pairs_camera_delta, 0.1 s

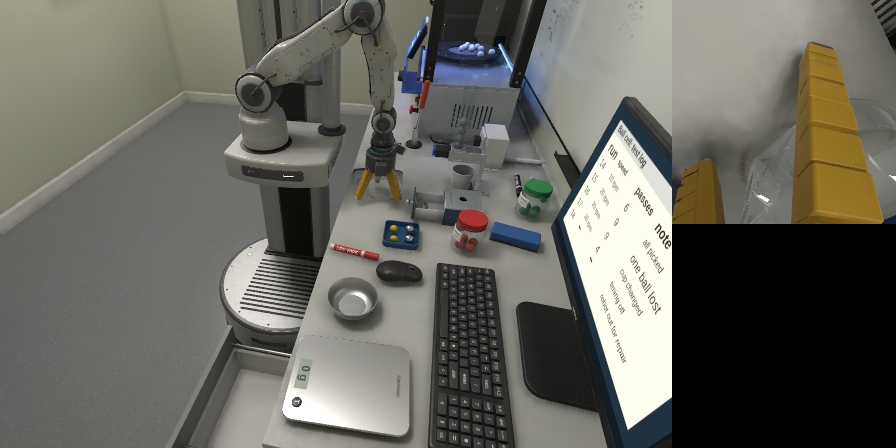R 130 -94 1175, 0 78 63, -83 -36 44, 101. Camera 1397, 0 -78 -63

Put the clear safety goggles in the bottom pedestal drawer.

position x=+0 y=+1 z=+0 grip=-40
